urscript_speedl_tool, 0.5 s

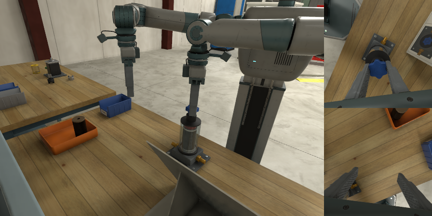R -125 283 713, 0 100 0, -22 0 97, 102. L 117 314 600, 0 100 0, -13 0 -99, 40. Base. Camera 536, 1 46 89, 100 -2 0

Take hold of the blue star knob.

speedl(in_tool([0.000, 0.000, 0.000, 0.00, 0.00, 0.00]), a=5) # right
rq_move(52) # right
speedl(in_tool([0.000, 0.001, 0.000, 0.00, 0.02, 0.05]), a=5) # left
rq_move(141) # left
set_base([0.000, 0.000, 0.000])
